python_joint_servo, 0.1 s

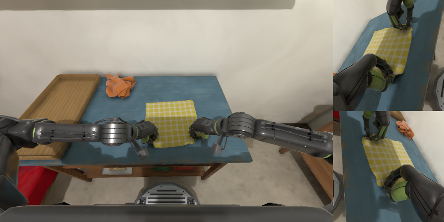R joints 56 63 -79 133 49 -51 27, 354 -138 773, 0 0 -100, 66 75 0, 0, tips 16 44 121, 23 58 123, 6 58 123, -10 40 58, -21 40 52. L joints 66 49 -94 136 34 -63 56, 339 72 774, 0 0 -100, -75 66 0, 2, tips 16 -42 121, 23 -59 124, 6 -59 123, -10 -41 59, -21 -40 54. Torso joints 329. Base. Head 0 51. Camera 97 0 1291, 62 0 -78, 0 -100 0
right.servo_j([0.969, 1.100, -1.381, 2.319, 0.864, -0.897, 0.466])
right.gripper.move(0.000)
right.move_thumb(0.016, 0.044, 0.121)
right.move_index(0.023, 0.058, 0.123)
right.move_middle(0.006, 0.058, 0.123)
right.move_ring(-0.010, 0.040, 0.058)
right.move_little(-0.021, 0.040, 0.052)
left.servo_j([1.160, 0.850, -1.639, 2.375, 0.585, -1.098, 0.978])
left.gripper.move(0.002)
left.move_thumb(0.016, -0.042, 0.121)
left.move_index(0.023, -0.059, 0.124)
left.move_middle(0.006, -0.059, 0.123)
left.move_ring(-0.010, -0.041, 0.059)
left.move_little(-0.021, -0.040, 0.054)
torso.move(0.329)
base.move(0.000, 0.000, 0.000)
head.move(0.002, 0.899)

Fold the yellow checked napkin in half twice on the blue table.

right.servo_j([0.974, 1.094, -1.379, 2.317, 0.867, -0.903, 0.467])
right.move_thumb(0.016, 0.046, 0.120)
right.move_index(0.023, 0.056, 0.123)
right.move_middle(0.006, 0.057, 0.122)
right.move_ring(-0.010, 0.041, 0.056)
right.move_little(-0.021, 0.041, 0.051)
left.servo_j([1.185, 0.839, -1.659, 2.369, 0.589, -1.094, 0.992])
left.gripper.move(0.000)
left.move_thumb(0.016, -0.044, 0.120)
left.move_index(0.023, -0.056, 0.123)
left.move_middle(0.006, -0.057, 0.122)
left.move_ring(-0.010, -0.041, 0.057)
left.move_little(-0.021, -0.041, 0.052)
torso.move(0.328)
head.move(0.002, 0.897)
